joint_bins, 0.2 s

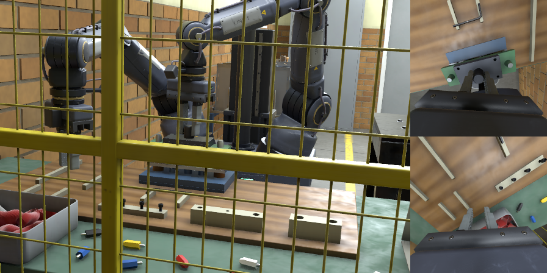R joints 5 55 20 44 -36 86 -140, 646 -230 105, 0 0 -100, 49 87 0, 26. L joints -33 36 14 92 -24 69 37, 389 -52 142, 0 0 -100, -34 -94 0, 25. Torso joints 480. Base. Camera 1566 296 376, -95 -25 -20, -26 96 4

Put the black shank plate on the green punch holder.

128 128 128 128 128 128 128 60 128 129 128 128 128 127 128 89 128 128 128 128
